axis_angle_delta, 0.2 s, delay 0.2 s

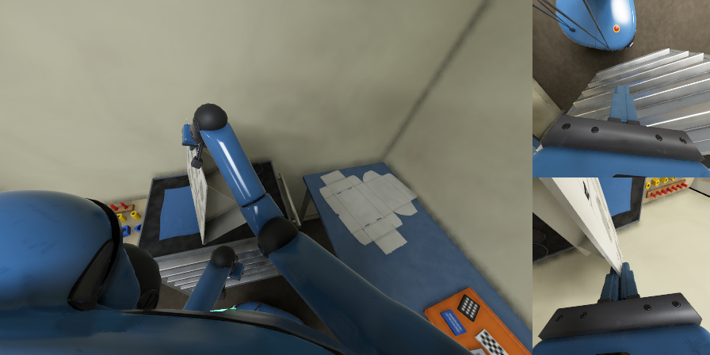R 494 402 549, 28 61 -74, -56 73 39, 7. L 237 208 124, 0 0 -100, 0 100 0, 0. Base. Camera 103 25 964, 61 19 -77, 30 -95 0

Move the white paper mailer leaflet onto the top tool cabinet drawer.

right position: 0.6 0.0 -1.3; rotation: 0.49 0.33 -0.81 3.0; gripper: 0.0
left position: 0.0 -0.1 0.0
base: 0.0 0.0 0.0
